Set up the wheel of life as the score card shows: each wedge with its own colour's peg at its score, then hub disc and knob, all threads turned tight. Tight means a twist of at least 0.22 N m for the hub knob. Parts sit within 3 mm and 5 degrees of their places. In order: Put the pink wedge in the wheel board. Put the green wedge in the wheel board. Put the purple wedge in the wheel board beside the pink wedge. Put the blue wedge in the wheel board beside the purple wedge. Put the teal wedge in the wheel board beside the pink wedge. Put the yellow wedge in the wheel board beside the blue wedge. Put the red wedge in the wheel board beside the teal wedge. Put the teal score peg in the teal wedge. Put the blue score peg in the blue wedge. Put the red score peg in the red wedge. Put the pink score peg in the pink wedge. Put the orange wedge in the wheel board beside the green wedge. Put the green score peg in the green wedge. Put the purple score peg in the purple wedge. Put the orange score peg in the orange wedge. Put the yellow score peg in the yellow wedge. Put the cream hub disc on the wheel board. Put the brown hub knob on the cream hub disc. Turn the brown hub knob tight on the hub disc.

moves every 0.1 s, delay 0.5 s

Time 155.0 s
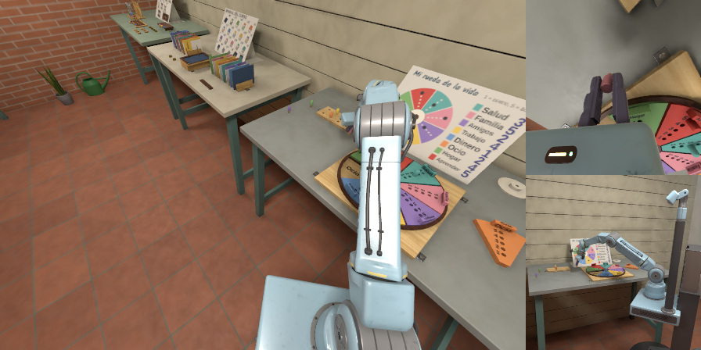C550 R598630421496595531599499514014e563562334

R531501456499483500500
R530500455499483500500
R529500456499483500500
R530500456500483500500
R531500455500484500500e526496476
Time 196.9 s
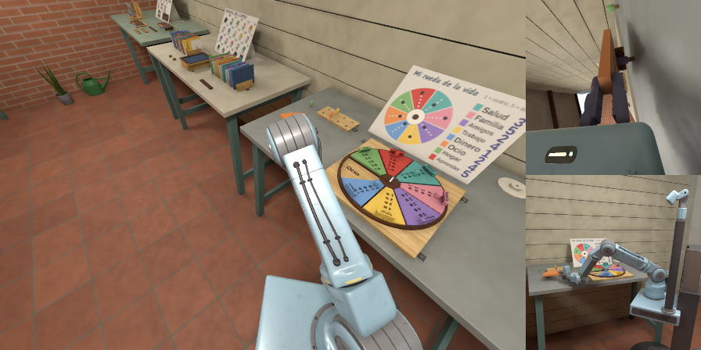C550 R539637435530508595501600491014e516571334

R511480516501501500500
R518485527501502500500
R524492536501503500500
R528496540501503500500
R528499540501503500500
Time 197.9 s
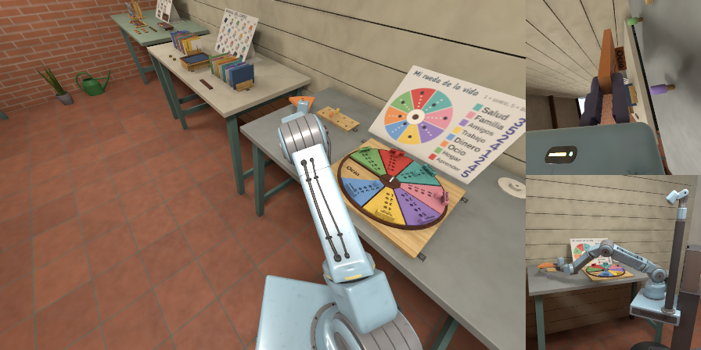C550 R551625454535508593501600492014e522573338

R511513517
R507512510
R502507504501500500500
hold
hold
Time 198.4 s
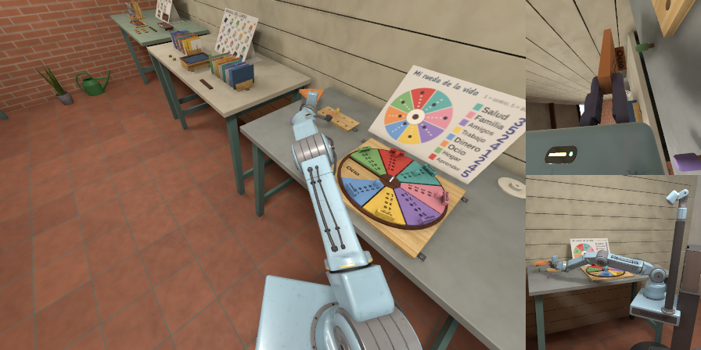C550 R564625473539507592500600492014e534594348

hold
R500507500
R501515500501500500500
R501516500
R501512500
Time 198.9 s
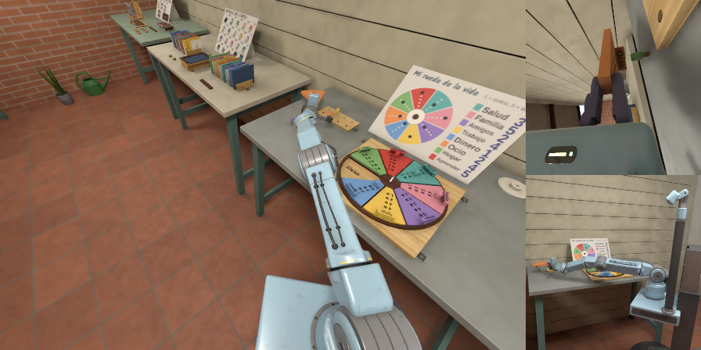C550 R567630476539506592500600493013e540606351

R500507499
R500506498
R499505498
R500504499
R501502500
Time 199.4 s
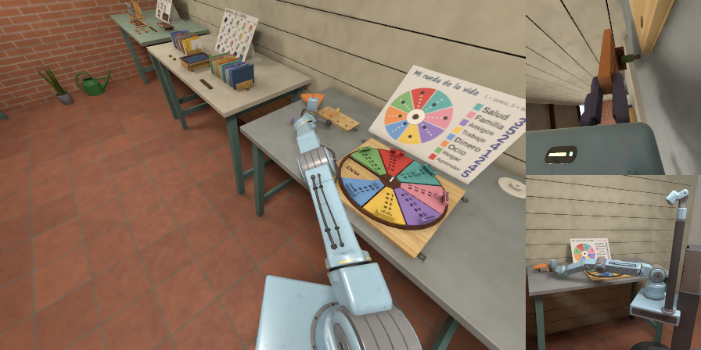C550 R567635476539506592500600494014e540609351

hold
hold
hold
R500500497498500501500
R499499494497500501500
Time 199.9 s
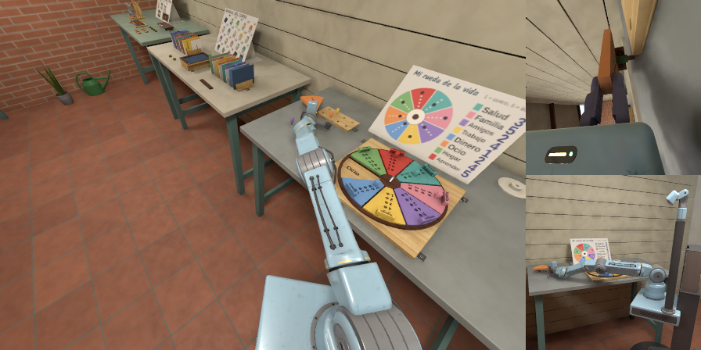C550 R567638476539505592500600494014e539611351

R499500492
R500500491498501500500
R500500489
R499500487499500500500
R499501486
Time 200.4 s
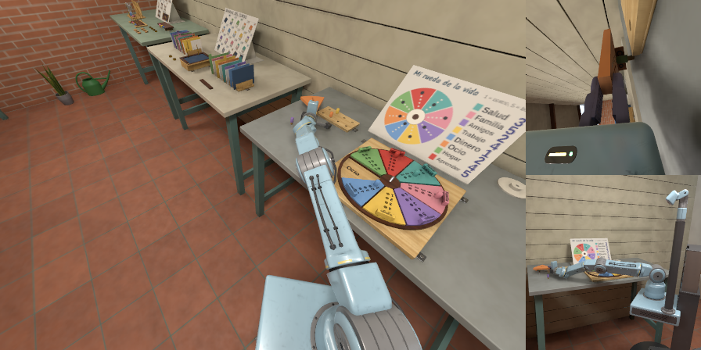C550 R567638475539506592500600493014e539610351

R499501485
R499500483
R500500482
R500500481
R499500480
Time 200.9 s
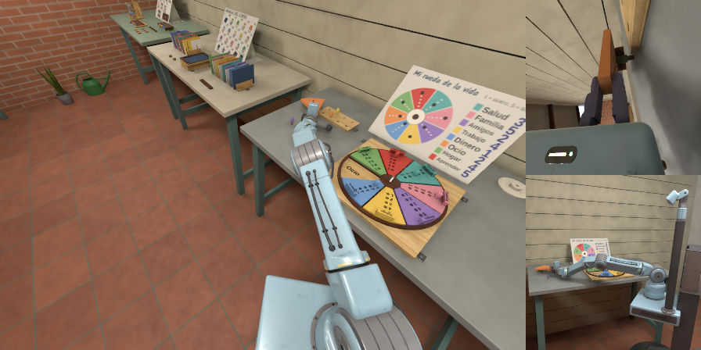C550 R567637469539507592500600492014e534601349

R499500479
R499500478
R499500477
R499500478
R500500478
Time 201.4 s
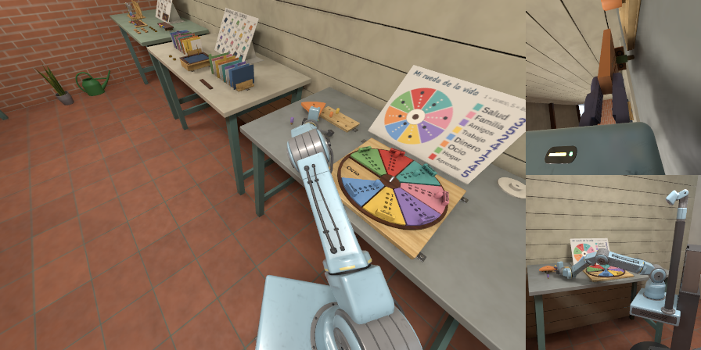C550 R566637460539507592500600492014e530590346

R500500478
R499500479
R499501481
R499501484
R500500487
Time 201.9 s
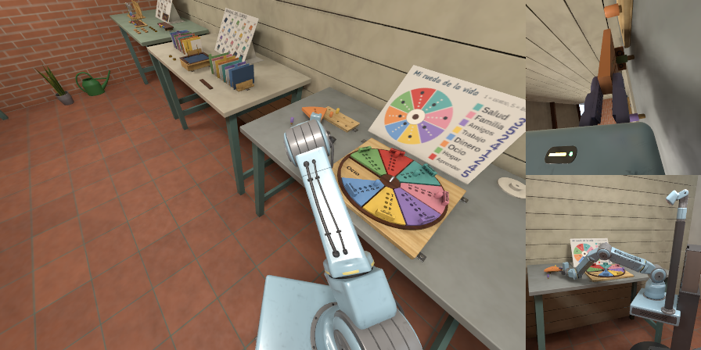C550 R565637447539507592500600492014e527580342

R500500493
R500500498
hold
hold
hold
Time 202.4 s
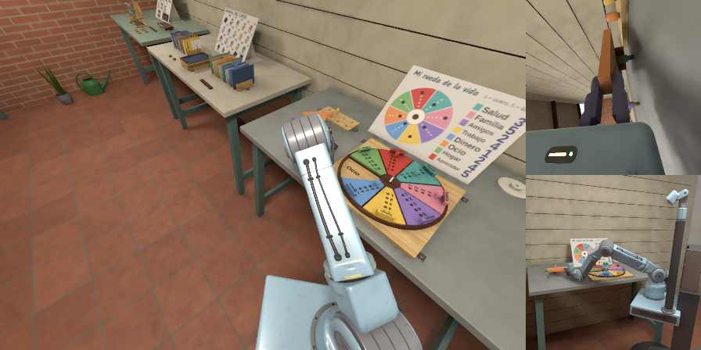C550 R565637437539507592500600492014e525574338

R500498500
R500495500
R500492501
R500490502
R500488502500500500500
R500484501
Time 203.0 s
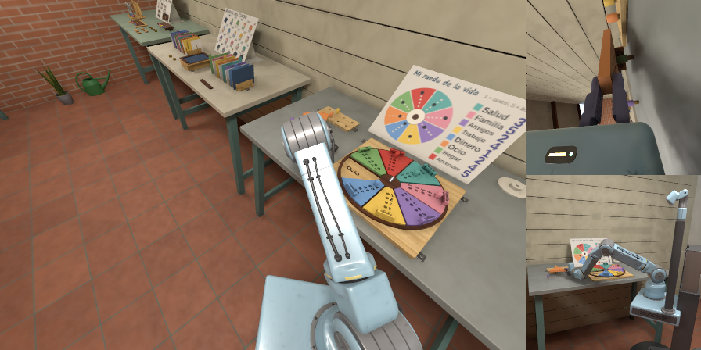C550 R565637436539507592500600492014e524572338

R500475500502500504500
R498469498504500510500
R491468493509499519500
R483474489512498528500e516471484
R476483485513498533500
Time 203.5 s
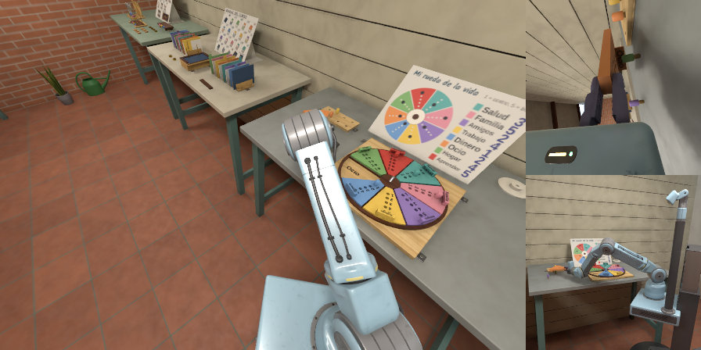C550 R565633436539508592500600491014e524570336

R474491483513498534500
R471498483512497534500
R472500484511497534500
R471502484511497534500
R472503484510497534500
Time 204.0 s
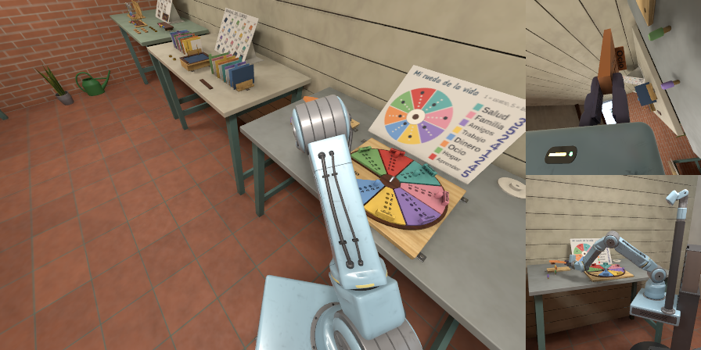C550 R561618434536508593472596503014e529557329

R473503485509497534500
R472502485509497535500
R472503485508497535500
R473503485508497535500
R473503484507497535500
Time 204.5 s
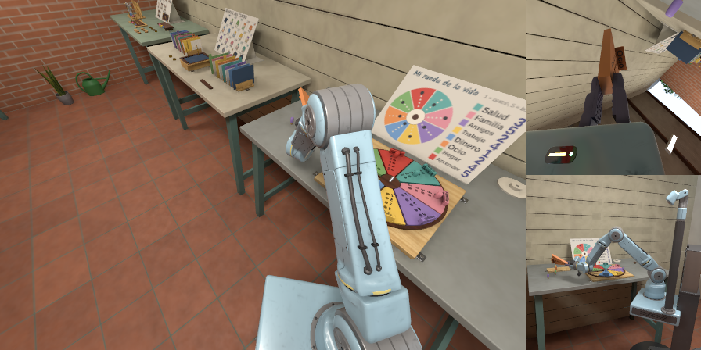C550 R545617425527506596420557519014e533550324

R474504484506496535500e507501502
R475505484506496535500
R476507485505496535500
R476509485505496536500
R478512485504496536500
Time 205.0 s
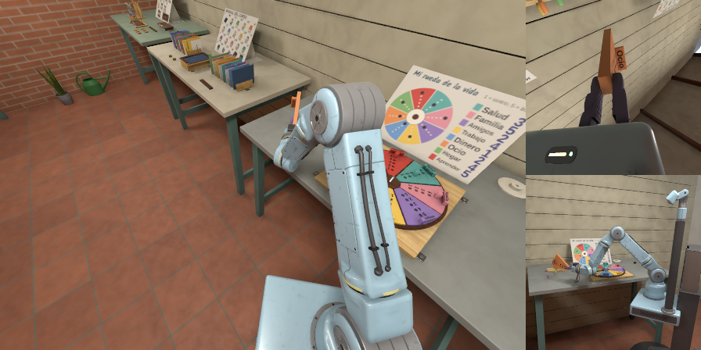C550 R530618416518504598402493518014e535548323

R481516486503495536500
R484520487502495535500
R489524490502496534500
R493527492502496531500e514528522
R497527495501496525500
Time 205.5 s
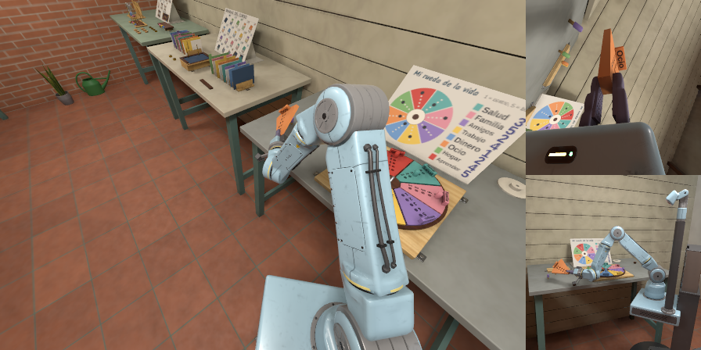C550 R516621408509502600427432508014e537549325

R499524498500498517500
R500519499500499509500
R500514500
R501510500
R500508500
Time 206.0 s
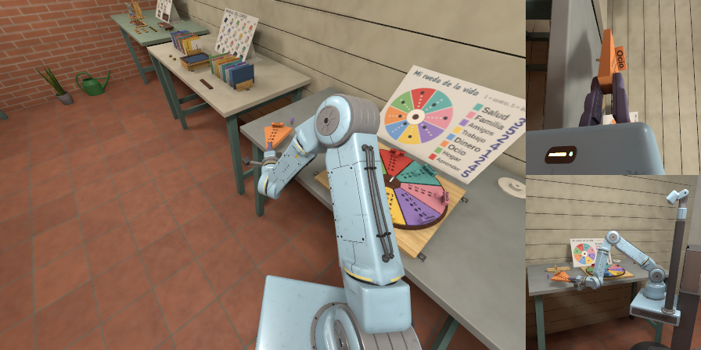C550 R508633401500501600483401501014e542560334

R500506500
R500504500
R500502500
R500501500
R500501500
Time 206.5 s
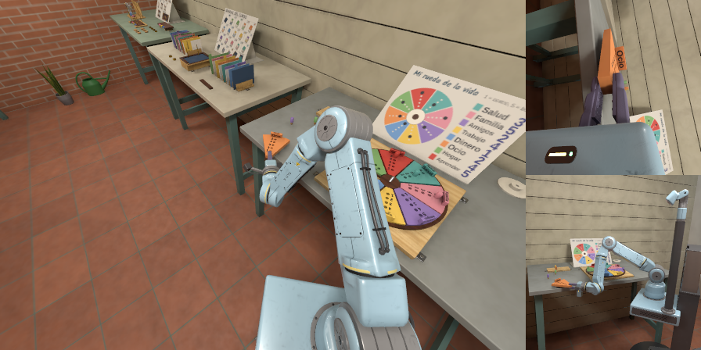C550 R508643401498500600500400500014e545570340

hold
hold
hold
R500500500500500500514
hold
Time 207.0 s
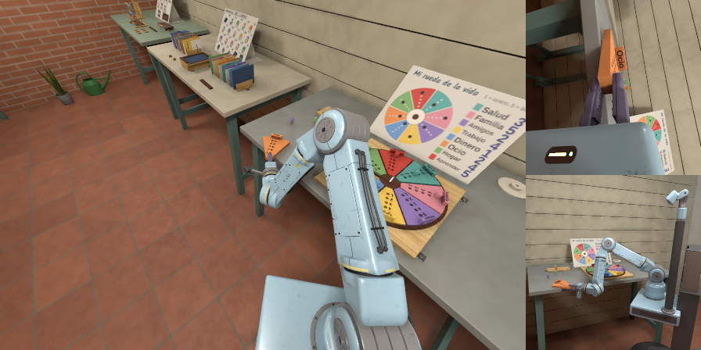C550 R508645401498500600499400500014e545571341

hold
hold
R500499499
R500497496
R500497487
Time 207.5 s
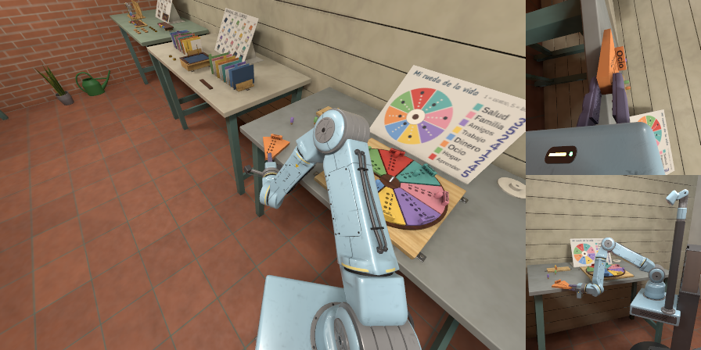C550 R508645401498501600499400501020e545572341

R501498474
R501495475498500495500
R501489489494499487500
R501486501490498479500
R501485507486497473500
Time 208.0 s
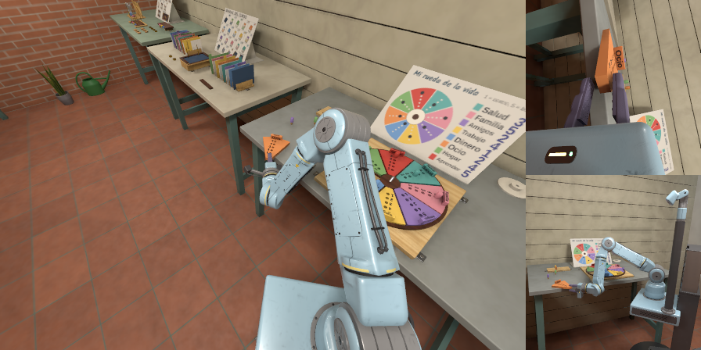C550 R508644399498500600499400500028e545571341

R502487510484495470500
R502488511483493470500
R503491512484491471500
R502494512484489472500
R503496512484488472500
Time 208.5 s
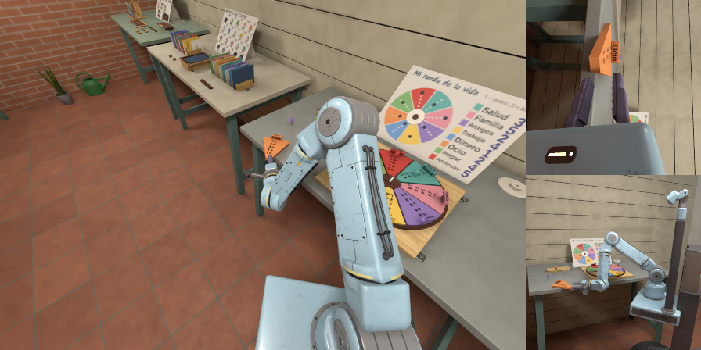C550 R509640393498512599477403511028e543561335

R502496512484487474500
R502497511485486476500e481490484
R503498510486485478500e476493486
R502499509486485480500e473497489
R502499509488487483500
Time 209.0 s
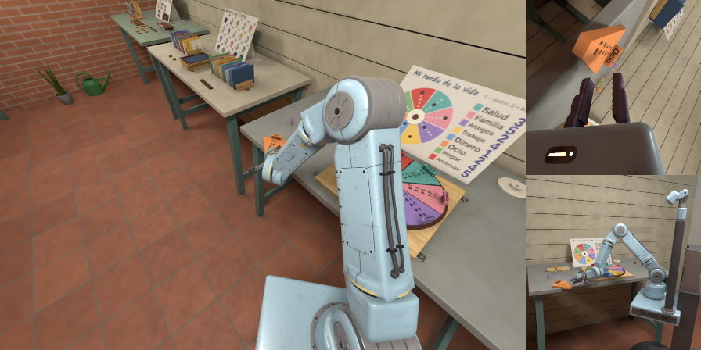C550 R510635399498543590428437528028e540544320

R501499507490487486500
R501499507491487488500
R502499507491487488500
R501500509488484485500e465517500
R502499511485479483500e477519508
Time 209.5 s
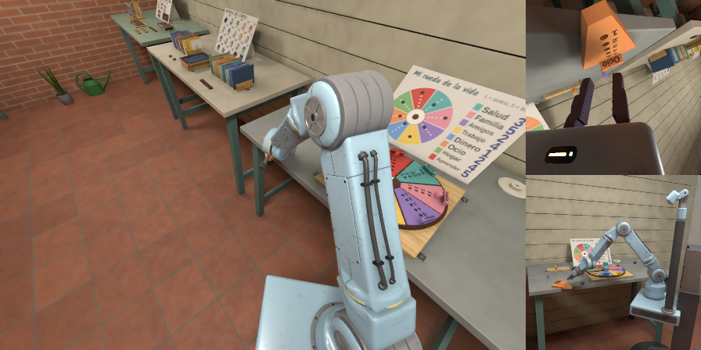C550 R512633405498566575404479516028e529540313

R504500512484476483500
R504500513483474484500
R504500514483473485500
R504501514483472488500
R504501514483471490500
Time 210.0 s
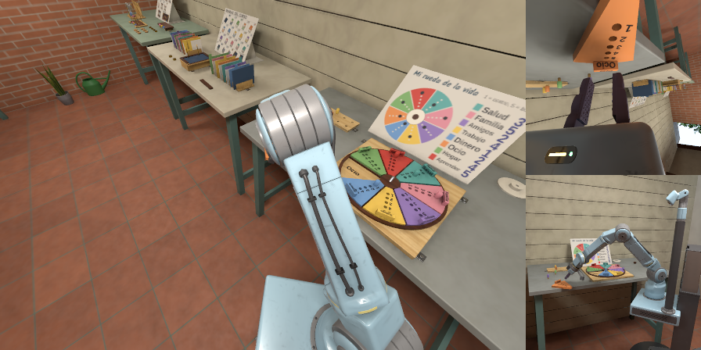C550 R512632410498581559401506489028e511545311

R504501515483471492500
R503502514485475494500
R503502513488478496500
R502503511489481498500
R501505509490483499500
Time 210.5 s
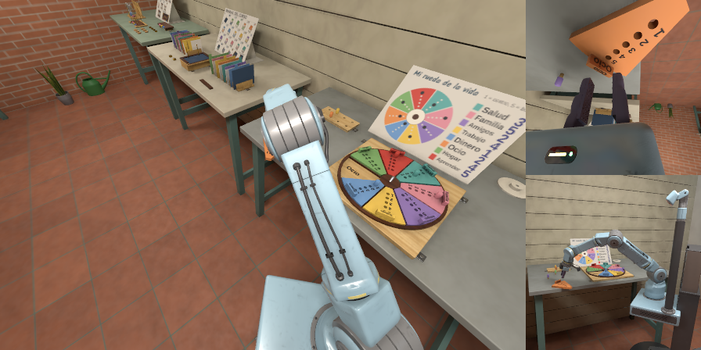C550 R514632417499595530424519438028e513555322

R501507507492487500500
R500504504496492500500
R500502501
hold
hold
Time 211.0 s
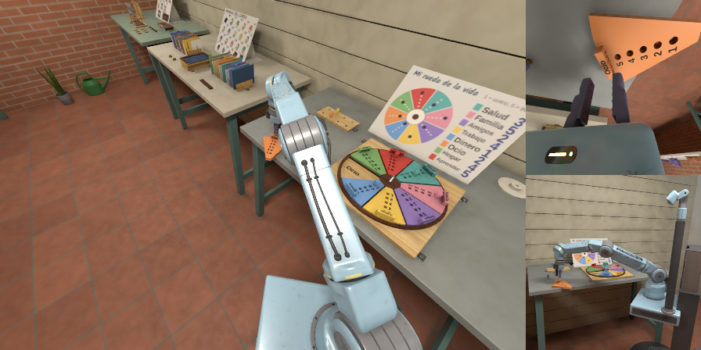C550 R516634424501600505459505409028e523575339

R500508500499500501495
R499515499
R500518500
R499514500
R501512501
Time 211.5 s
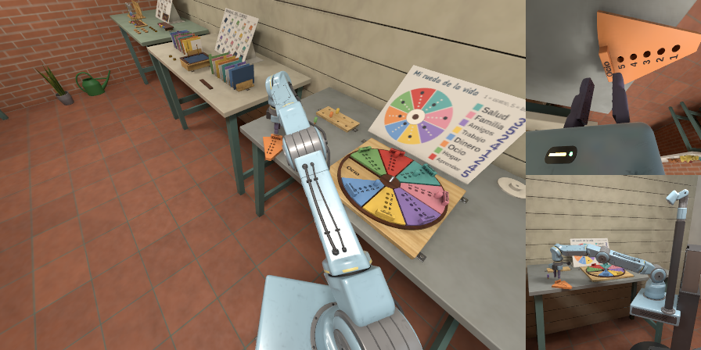C550 R516635425501600500469500405028e526586344

R500509501
R500505501
hold
hold
hold
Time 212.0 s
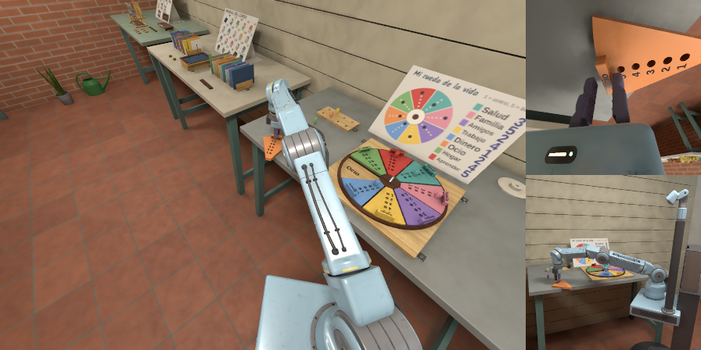C550 R516642425500600499469499405023e526587344

R500500500501500500477
hold
R500499500
hold
hold
hold
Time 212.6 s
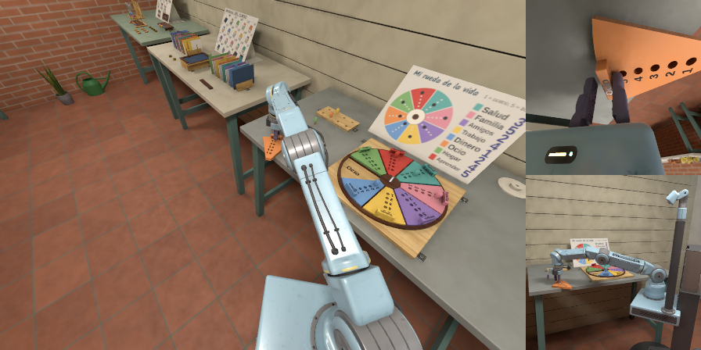C550 R516644425500600499469499405023e526589345

R501492499500499500500
R503479498500496500500
R510470494500492500500
R521473487499487500500
R531478481499483500500e508456483
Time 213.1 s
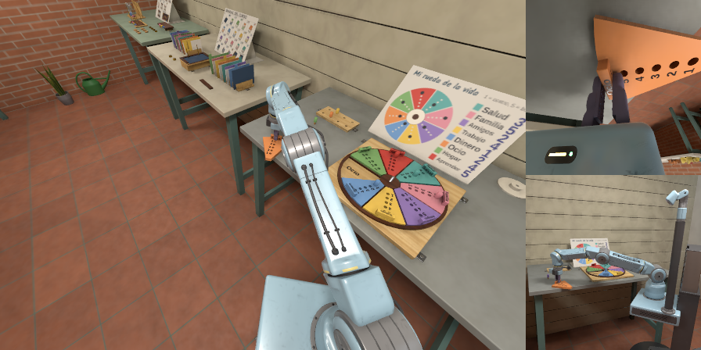C550 R516644425500600500469500405011e526588344

R537486477500479500500
R541492473500475500500
R543496471500473500500
R544498471500472500500
R542499471499472500500
